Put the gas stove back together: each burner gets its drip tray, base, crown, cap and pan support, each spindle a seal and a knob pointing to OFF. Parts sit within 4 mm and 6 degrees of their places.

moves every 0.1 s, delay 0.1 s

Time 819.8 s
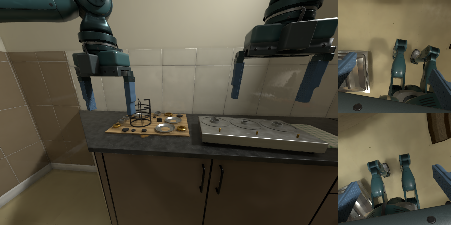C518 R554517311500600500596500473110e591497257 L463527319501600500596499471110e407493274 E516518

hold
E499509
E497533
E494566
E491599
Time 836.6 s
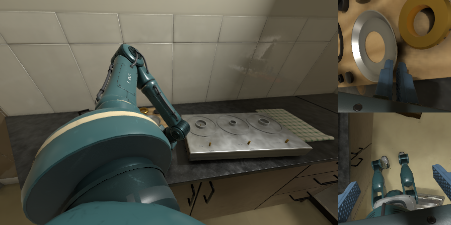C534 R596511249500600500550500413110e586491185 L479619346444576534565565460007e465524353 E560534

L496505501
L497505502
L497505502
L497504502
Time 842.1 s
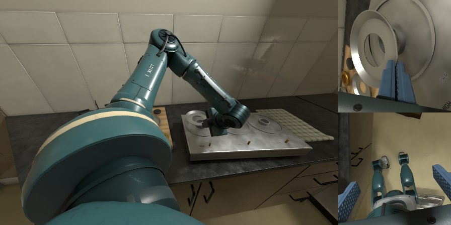C534 R596511250500600500550500413110e586491185 L543596356487574566513567427002e495514347 E560534

L507508498500505500500
L502506499500502500500
L501504500
hold
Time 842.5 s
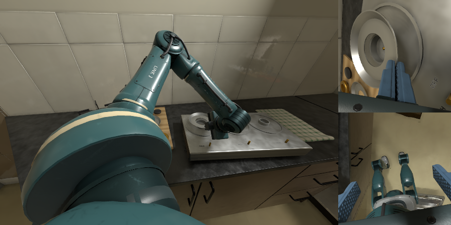C534 R596511249500600500550500413110e586491185 L546599355492575566508567426002e498515347 E560534

hold
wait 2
L500501500501500500500
L500503501
L500504501501500500500
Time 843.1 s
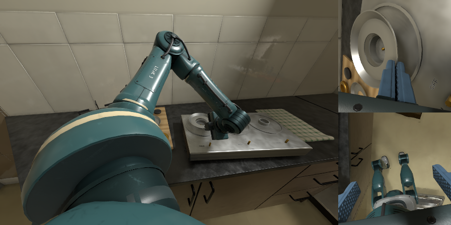C534 R596511249500600500550500413110e586491185 L546600355492574567508567426002e498515347 E560534

L500504501
L500504500
L500505500
L500505499501500500500
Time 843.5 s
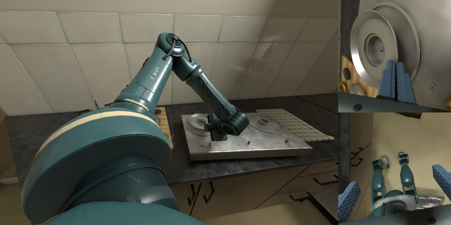C534 R596511249500600500550500413110e586491185 L546602355492574567508567427002e499516347 E560534

L500500500500500500500
hold
L500499500
hold
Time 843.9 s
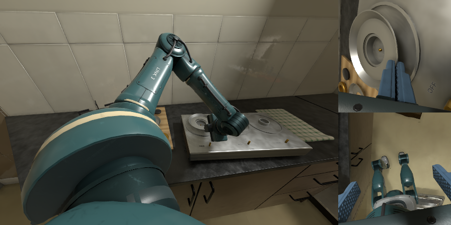C534 R596511249500600500550500413110e586491185 L546602355492574567508567426002e500516347 E560534

hold
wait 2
L500499499501500500500
hold
L500500499
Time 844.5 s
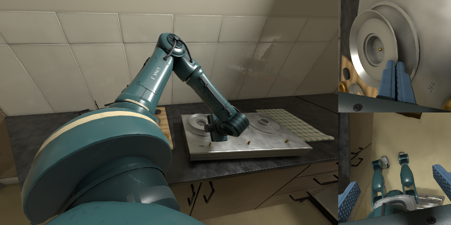C534 R596511249500600500550500413110e586491185 L546602355492574567508568427002e500516347 E560534

L500500499
hold
L500501500
hold
L500502501
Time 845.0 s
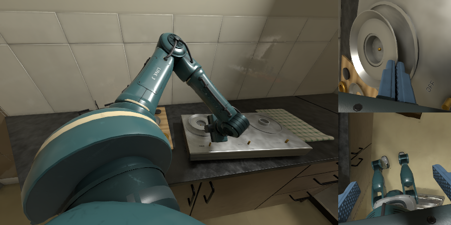C534 R596511249500600500550500413110e586491185 L546603355492574567508568427002e500516347 E560534

L500503500
L500504500
L500505500
L500505500
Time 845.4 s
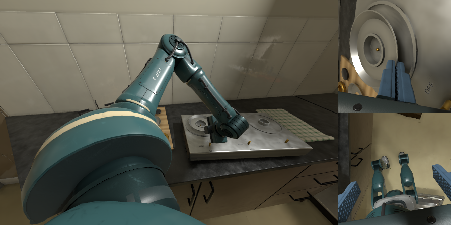C534 R596511249500600500550500413110e586491185 L546604355492573567508568427002e501517347 E560534

L500504499
L500504499
hold
hold
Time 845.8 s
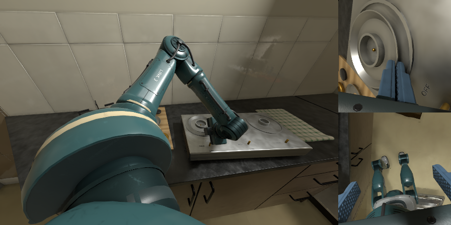C534 R596511249500600500550500413110e586491185 L546606355492573567508568427002e502518347 E560534

hold
L500500500500500500514
L500501500500500500506
hold
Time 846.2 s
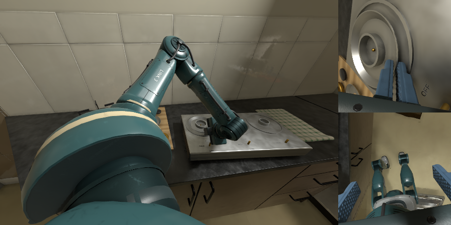C534 R596511249500600500550500413110e586491185 L546606355492574567508568427008e502518347 E560534

hold
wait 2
L500498498
L501495496
L501491494
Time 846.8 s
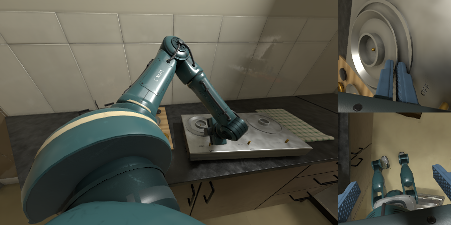C534 R596511249500600500550500413110e586491185 L546606354492574567508568427006e502518347 E560534

L501486493
L502477495
L501471498
L500474500
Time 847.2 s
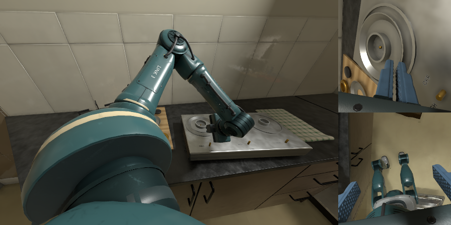C534 R596511249500600500550500413110e586491185 L547598352492573567508568427006e501514345 E560534

L499482500e488498503
L500491500e492504504
L500498501500500500500e498502502
hold
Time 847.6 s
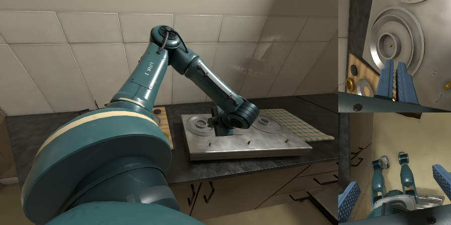C534 R596511249500600500550500413110e586491185 L547591352492574567508568427006e496512346 E560534

hold
hold
L500499501
L498498503501500500500
L496495507502500501500
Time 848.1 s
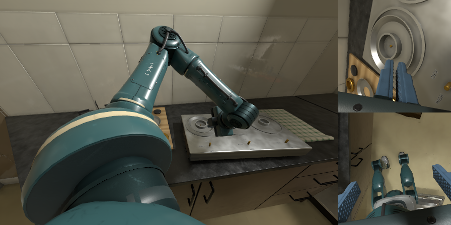C534 R596511249500600500550500413110e586491184 L547591352492574567508568427006e496512346 E560534

L493493510503500501500e493493498
L491491514504499501500e491490496
L489488517505499502500e489489496
L486485520505499502500e486488497
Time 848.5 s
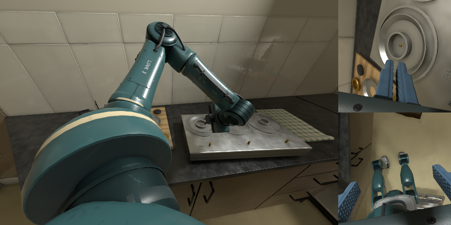C534 R596511249500600500550500413110e586491185 L545589355491571570507570429006e493510345 E560534

L482484522506499503500e483487496
L479482523506499503500e481487495
L476480524506498503500e478487494
L472479526507497504500e476486492
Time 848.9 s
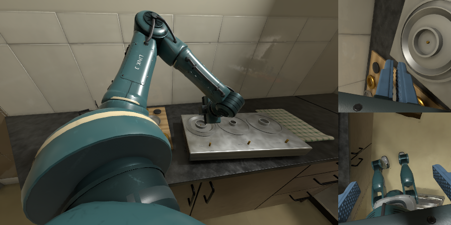C534 R596511249500600500550500413110e586491185 L537581366487564576505577436006e486504343 E560534

L468479526506497504500e474487491
L465479524505496504500e471488491
L462480523505496504500e470490490
L459482522504496505500e468493489
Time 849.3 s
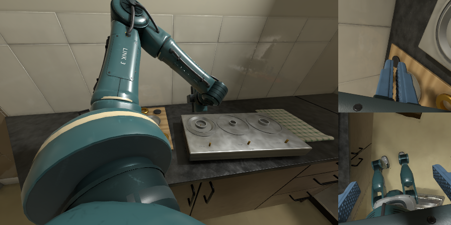C534 R596511250500600500550500413110e586491184 L523572377481557580504582443006e474499340 E560534

L457484519503495505500e467495489
L455488516502495504500e466498489
L454492513501495503500e465500489
L454497510500495503500e465504489
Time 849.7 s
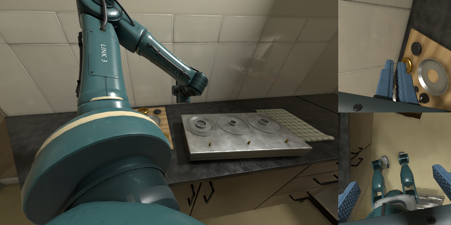C534 R596511249500600500550500413110e586491185 L504565385472551581502585447006e458496335 E560534

L455501507499495503500e465508489
L457507505497495501500e465511490
L460513503497496500500e466514490
L464518500497497499500e469517492
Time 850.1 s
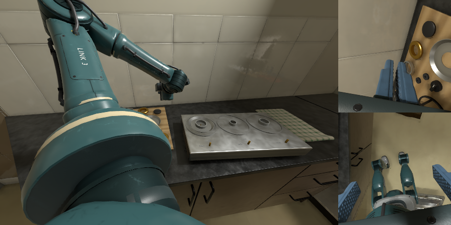C534 R596511249500600500550500413110e586491185 L485566389465552578503584445006e442500330 E560534

L469523498496497498500e471520493
L475525497496498496500e473521494
L480528495495499496500e476523495
L485529493495500496500e479523496
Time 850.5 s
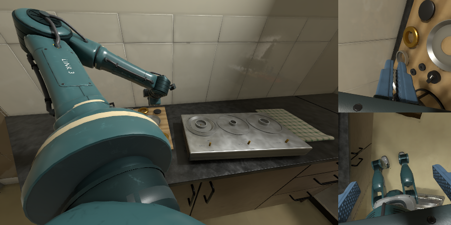C534 R596511249500600500550500413110e586491185 L471575388465558573508580441006e429508327 E560534

L490531491495501495500e481524497
L494530491496502495500e484523498
L498529491496502495500e487522499
L502527489495502496500e489522499
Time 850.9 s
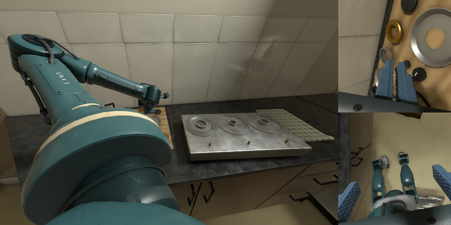C534 R596511249500600500550500413110e586491185 L466587386469564570512576436006e421518325 E560534

L505525489495503496500e491521499
L506523490496504496500e492519500
L507520490497503496500e494517501
L508518491497503497500e496515501
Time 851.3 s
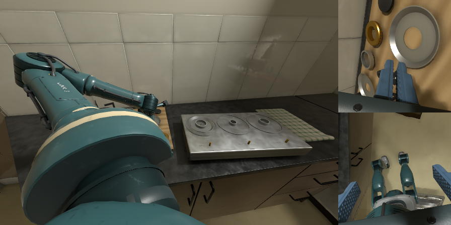C534 R596511249500600500550500413110e586491185 L468600381477571566514570430006e416527325 E560534

L508516491497504497500e497514500
L507513493497503497500e497511500
L506510494498502498500e498509501
L505508495499502499500e499508501
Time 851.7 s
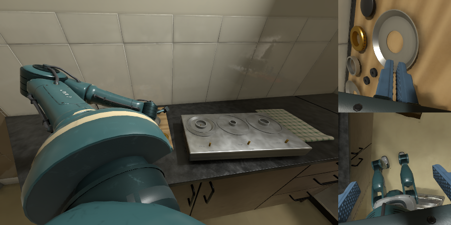C534 R596511250500600500550500413110e586491185 L471607377484575564514566426006e415533325 E560534

L504506496499502499500e499505500
L503503498
L501501499
hold
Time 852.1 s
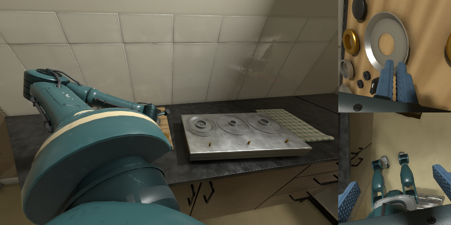C534 R596511250500600500550500413110e586491185 L473609375487576564513565425006e415536326 E560534

hold
L499505500
L499510500
L499515501500500499500
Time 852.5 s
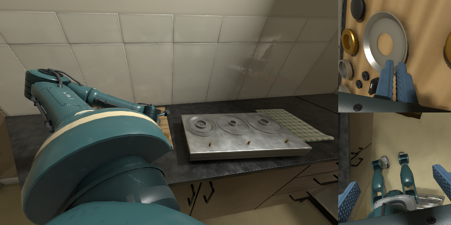C534 R596511249500600500550500413110e586491185 L473610375487576563513565425006e415536326 E560534

L499519501
L500518502
L499514504
L499509503
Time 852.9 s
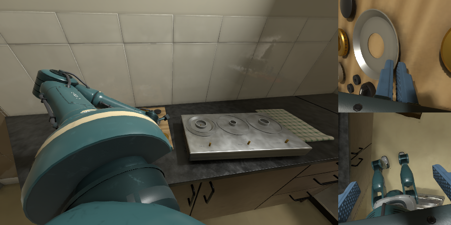C534 R596511249500600500550500413110e586491184 L472618376487576563514565425006e417537329 E560534

L500505502
hold
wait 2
L500500501
L500501503
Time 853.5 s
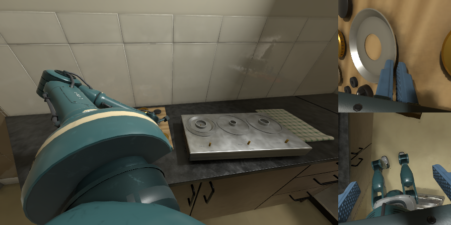C534 R596511249500600500550500413110e586491185 L472620377487576563514565425006e418538331 E560534

L500502504
L499503503
L499503503
L500503503
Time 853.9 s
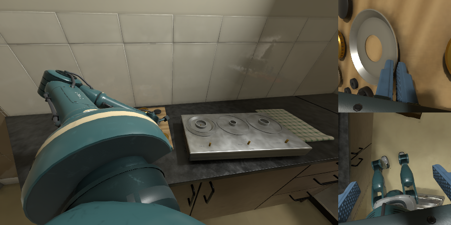C534 R596511249500600500550500413110e586491185 L472621378487576563514565425006e419538331 E560534

hold
L500501501
hold
L500501500
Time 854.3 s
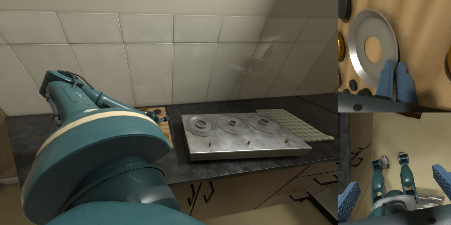C534 R596511249500600500550500413110e586491185 L472622379487576563514565425006e419538332 E560534

hold
hold
hold
L500499500500500500494
L500499501
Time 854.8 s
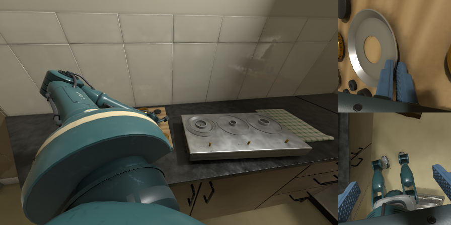C534 R596511249500600500550500413110e586491185 L472622379487576563514565425006e419538332 E560534

L500500501
hold
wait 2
L500499499
L500496498
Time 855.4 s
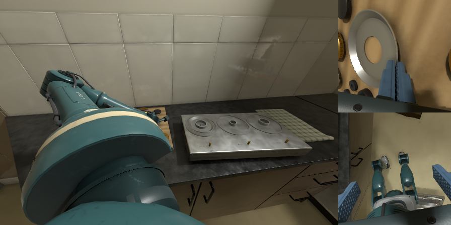C534 R596511249500600500550500413110e586491185 L472622379487576563514565425002e419538332 E560534

L500489498
L500482500e492498490
L504475502e492499490
L508470504
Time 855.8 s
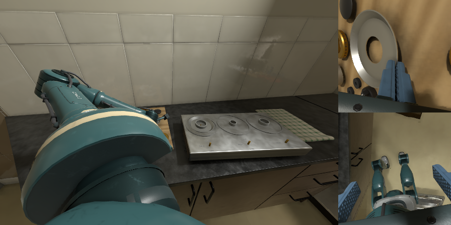C534 R596511249500600500550500413110e586491185 L472617379488576563514564425002e417537329 E560534

L512467507
L516467508
L522471507500503500500
L529478505500506500500
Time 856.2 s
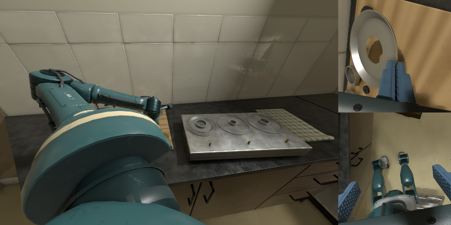C534 R596511249500600500550500413110e586491185 L477603381487577563514564425002e416537328 E560534

L537486501501509500500
L544492497501511500500
L546495495500512500500
L546496495500513500500
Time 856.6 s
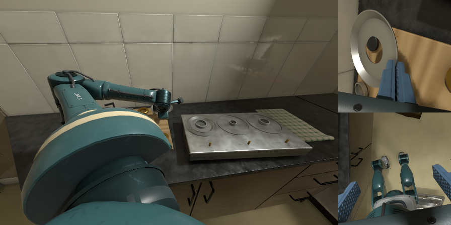C534 R596511249500600500550500413110e586491185 L493596382495577564504564424002e423540336 E560534

L546496495501513500500
L546496495501513499500
L545498496500513499500
L544501496500513500500
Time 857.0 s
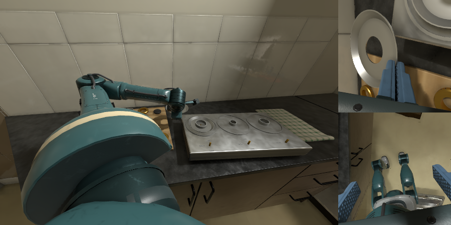C534 R596511249500600500550500413110e586491185 L510595380506576564491565424002e434545345 E560534

L545501495500513500500
L547500493500513500500
L547498493501513499500e531508512
L546497494501513499500e531505510
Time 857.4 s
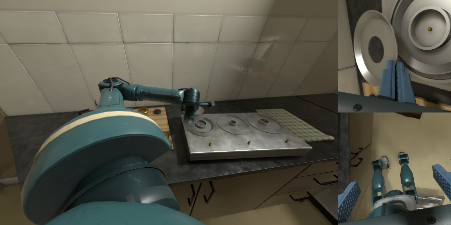C534 R596511249500600500550500413110e586491185 L533595378520577561474564427002e448551352 E560534

L545497494500513500500
L544497494500513500500
L544498494500512499500
L543499494501510499500
